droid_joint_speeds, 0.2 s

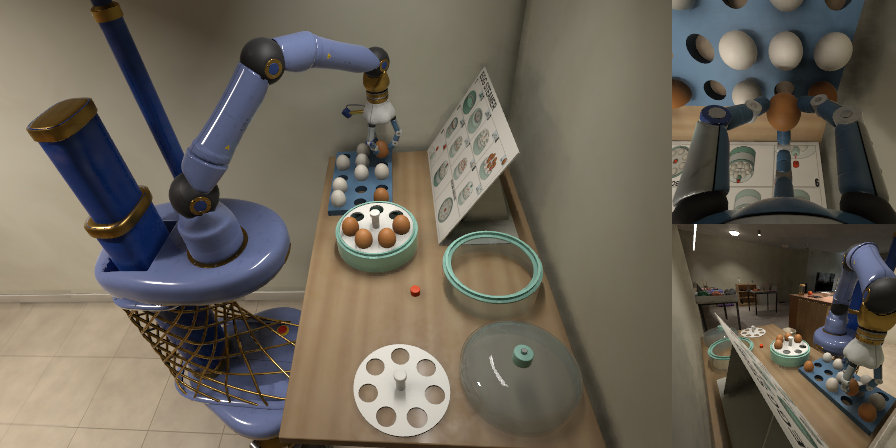R joints -38 39 8 77 -6 64 -17, 459 375 91, 0 0 -100, 43 90 0, 37, tips 0 -27 146, 23 12 147, -23 13 147. Torso joints 454. Base. Camera 582 -702 780, -20 71 -67, 98 15 -13

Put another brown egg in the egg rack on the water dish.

[0.00, -0.15, 0.02, -0.18, 0.02, 0.33, -0.01, 0.85, 0.000, 0.000, 0.000, 0.000, 0.000, 0.000, 0.000, 0.000, 0.000, 0.000, 0.000, 0.000, 0.00]
